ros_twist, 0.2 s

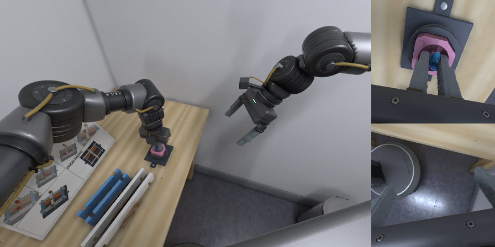R 435 -263 255, 6 50 -87, 99 -11 0, 110. L 558 -8 56, 1 0 -100, -54 -84 0, 13. Base. Head -14 49. Camera 126 -20 682, 64 -16 -75, -25 -97 0

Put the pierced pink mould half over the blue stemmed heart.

right_twist: {linear: {x: 0.000, y: 0.000, z: 0.000}, angular: {x: 0.00, y: 0.00, z: 0.00}}
right_gripper: {position: 0.110}
left_twist: {linear: {x: 0.000, y: 0.000, z: 0.028}, angular: {x: 0.00, y: 0.00, z: 0.00}}
left_gripper: {position: 0.017}
cmd_vel: {linear: {x: 0.000, y: 0.000}, angular: {z: 0.00}}
head: {pan: 0.00, tilt: 0.00}
